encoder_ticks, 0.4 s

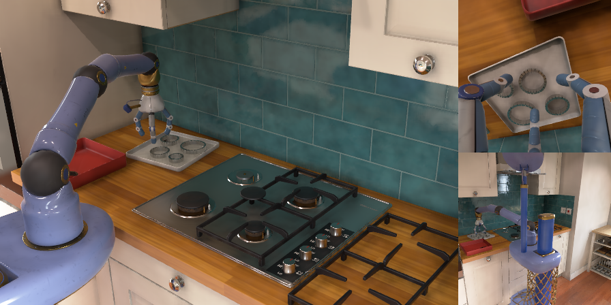R joints -34 62 -24 43 22 78 -29, 633 268 77, -1 0 -100, 69 72 -1, 81, tips 0 -49 146, 42 24 146, -42 24 147. Torso joints 595. Base. Camera -596 -1206 882, 67 61 -42, 66 -75 -3
1666,2758,1776,2540,2293,2933,1719,81,0,-49,146,42,24,146,-42,24,147,595,0,0,2048

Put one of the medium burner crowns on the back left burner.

1694,2800,1780,2452,2297,2969,1730,81,0,-49,146,41,24,146,-42,24,147,595,0,0,2048
